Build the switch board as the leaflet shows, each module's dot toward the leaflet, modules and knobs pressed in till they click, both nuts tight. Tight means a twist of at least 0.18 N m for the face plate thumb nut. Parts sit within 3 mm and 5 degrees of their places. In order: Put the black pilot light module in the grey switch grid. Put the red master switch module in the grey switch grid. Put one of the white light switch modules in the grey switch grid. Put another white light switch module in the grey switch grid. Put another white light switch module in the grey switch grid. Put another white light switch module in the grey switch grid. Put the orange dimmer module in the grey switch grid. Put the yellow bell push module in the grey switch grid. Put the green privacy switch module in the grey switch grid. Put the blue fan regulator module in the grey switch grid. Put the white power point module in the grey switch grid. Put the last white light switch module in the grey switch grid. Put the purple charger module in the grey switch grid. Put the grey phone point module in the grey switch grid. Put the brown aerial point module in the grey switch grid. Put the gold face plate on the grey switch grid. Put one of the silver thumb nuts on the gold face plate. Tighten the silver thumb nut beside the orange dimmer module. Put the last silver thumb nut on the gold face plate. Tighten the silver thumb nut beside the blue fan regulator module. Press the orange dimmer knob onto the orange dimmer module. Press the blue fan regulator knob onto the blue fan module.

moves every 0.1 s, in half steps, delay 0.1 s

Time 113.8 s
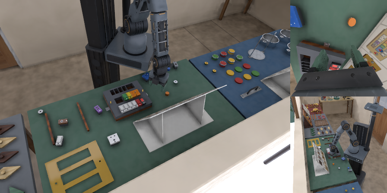C551 R534706438500600500588500452064e516581473

B500500580
B500500576
B500500571
B500500566
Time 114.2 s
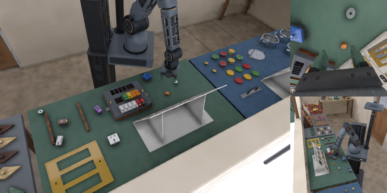C551 R550706452500600500597500475064e524581482

B500500559
B500500552
R500500497 B500500545
B500500537
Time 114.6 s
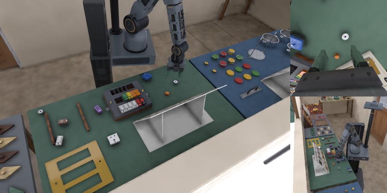C551 R560706465500600500600500493064e529581489

B500500528
R500500500500502500500 B500500518
B500500509
R499500498 B497500502
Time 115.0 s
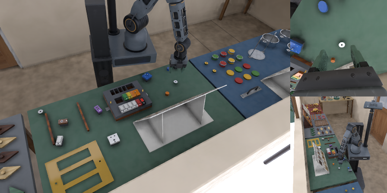C551 R564706471500600500600500501064e530581493

B489500500
R497498500 B477500499
B465500499
B456500499
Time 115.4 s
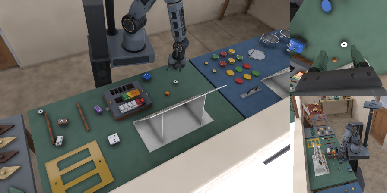C551 R559706470500600500600500501064e526581492

B448500500
B441500500
B435500500
B433500500
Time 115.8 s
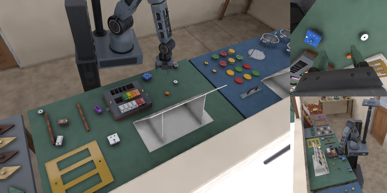C551 R538706466500600500600500501064e505581487

B433500500
B435500499
B438500499
B444500500
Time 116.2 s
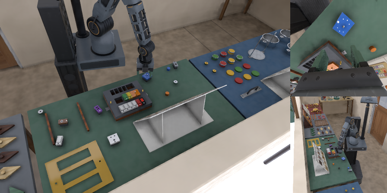C551 R510706459500600500600500501064e477581481

B452500500
B462500500
B472500500
B484500500
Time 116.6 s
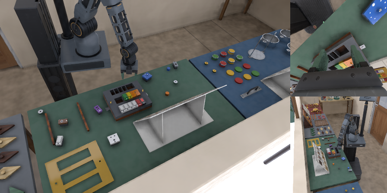C551 R489705454500600500600500501064e457581476

B494500498
B500500492
B501500482
B500500470
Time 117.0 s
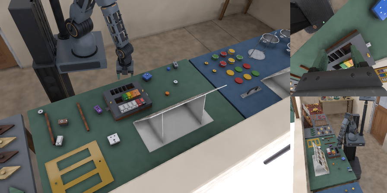C551 R485706453500600500600500500064e452581475

R499500498 B500500460
B500500450
B501500442
B500500435
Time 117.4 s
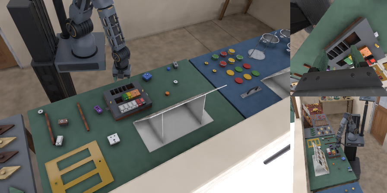C551 R480706444500600500599500489064e450581470

B500500429
R499500498 B500500424
B500500421
B500500419
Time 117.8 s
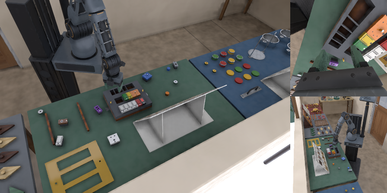C551 R469706430500600500595500469064e444581461

B500500418
B500500419
B500500423
B500500427
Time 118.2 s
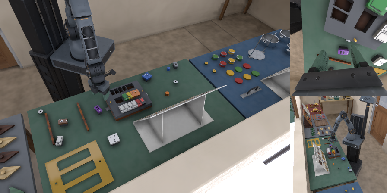C551 R452706417500600500585500447064e436581453

B500500433
B500500439
B500500448
R501500502 B500500457
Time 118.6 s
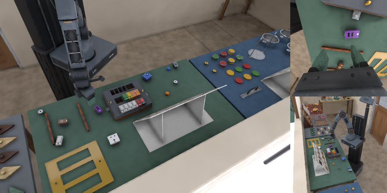C551 R436706409500600500573500431064e427581448

B500500468
B500500478
R502500499 B500500489
hold
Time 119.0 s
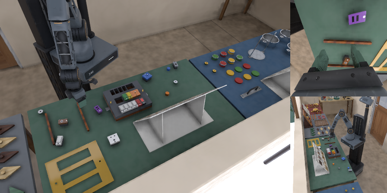C551 R427706407500600500565500424064e423581446

hold
R500498500 B500500500
R503488500500502500500
R508478504500508500500
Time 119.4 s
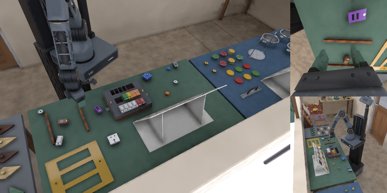C551 R427705406500600500564500423064e422581446

R525478511500522500500
R545484521500538500500
R572490531500558500500
R592496542500576500500
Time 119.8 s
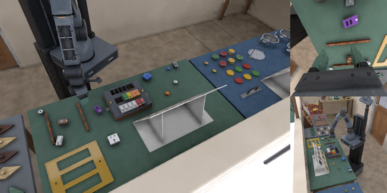C551 R434701410500600500547500412064e424578451

R607498548502590499500
R612500555502596499500
R611502557500598497500
R609502561500596497500
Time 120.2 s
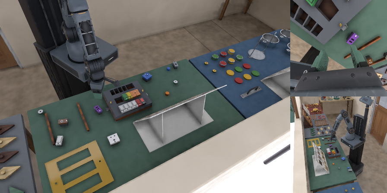C551 R456701420499600500483500402064e433578456

R607502568502596499500
R603500573502598499500
R604500575500598497500
R604500575500598497500
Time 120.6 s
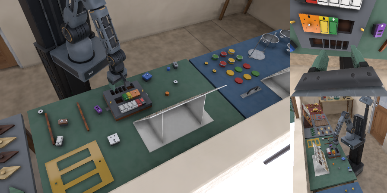C551 R479701435500600499422499437064e443578462

R601500577502598499500
R598500580502598499500
R593500583502596499500
R590500586500594497500
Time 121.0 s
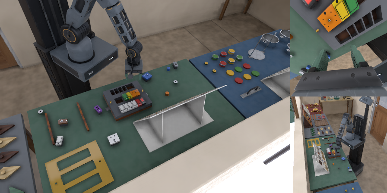C551 R500701452500600499400500504064e454581469

R581504580500588497500
R569510571503576498500
R555526554503558498500
R538542539502542499500
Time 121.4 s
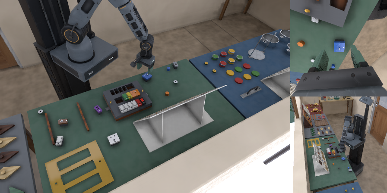C551 R516702468500600500420500560064e463585476

R520550525500524500500
R507546512500510500500
R501532504
R500520500
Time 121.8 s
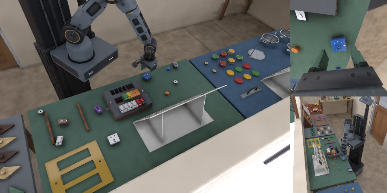C551 R519712473500600500430500572064e471592478

hold
hold
hold
R500512500
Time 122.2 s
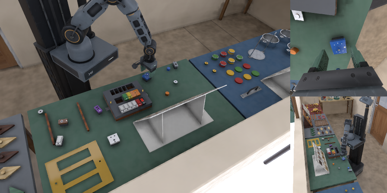C551 R519714473500600500430500572064e473593478

R503526500
R503532500
R502530499
R499522498
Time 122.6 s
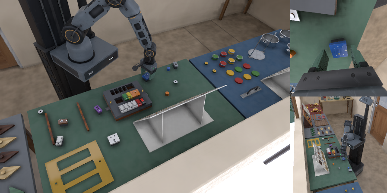C551 R520719473500600500430500572064e476596478

R499514498
R500506500
hold
hold
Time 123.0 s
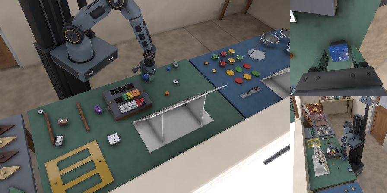C551 R520721472500600500430500572064e478598477

hold
R500500500500500500472
hold
hold
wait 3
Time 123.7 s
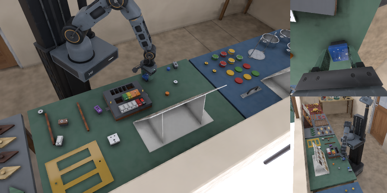C551 R520722473500600500430500572048e478598477

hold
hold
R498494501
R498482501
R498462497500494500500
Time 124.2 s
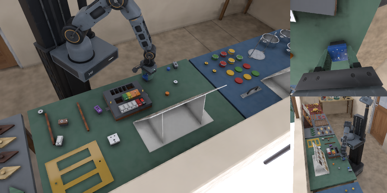C551 R520721473500600500430500572044e477598477

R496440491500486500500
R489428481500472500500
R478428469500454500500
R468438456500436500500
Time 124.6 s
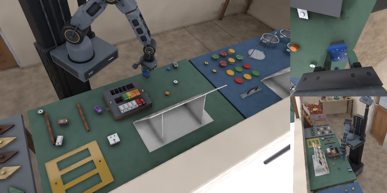C551 R518710471501600500423501563044e470591477

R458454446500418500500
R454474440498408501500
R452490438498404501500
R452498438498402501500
